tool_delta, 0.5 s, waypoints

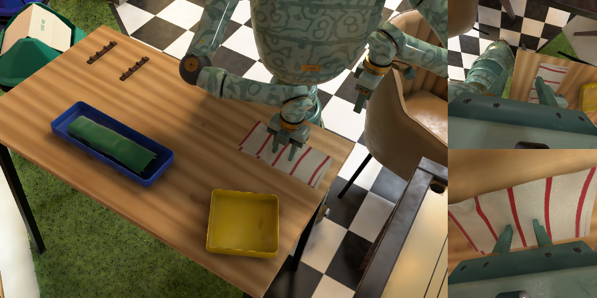R 256 1113 964, 0 100 -1, 85 -1 -53, 42. L 455 945 1017, 0 100 0, -54 0 -84, 56. Base. Camera 1127, 5 75 65, 100 -7 0

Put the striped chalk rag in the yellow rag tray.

R500499505500501500481 L500501500500500500500 B500500500
